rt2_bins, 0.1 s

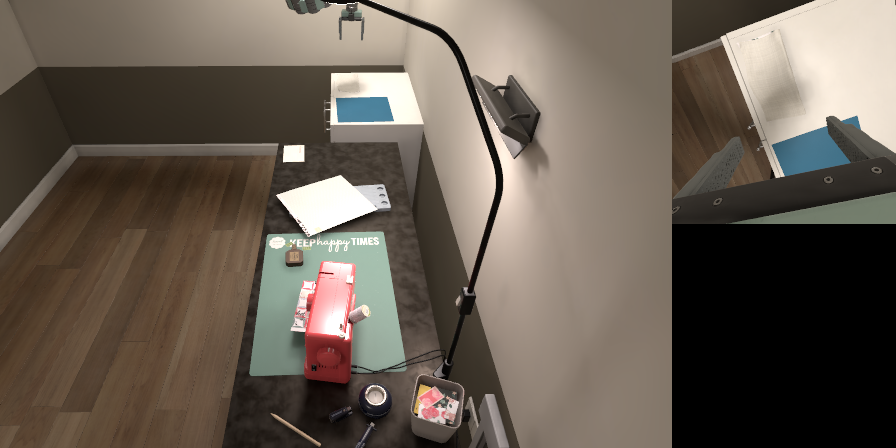R 485 6 302, 0 0 -100, 100 -9 0, 110. Base. Camera 386 -2601 1148, 0 76 -65, 100 -1 0

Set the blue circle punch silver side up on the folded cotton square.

0 128 128 128 128 128 128 1 128 122 128
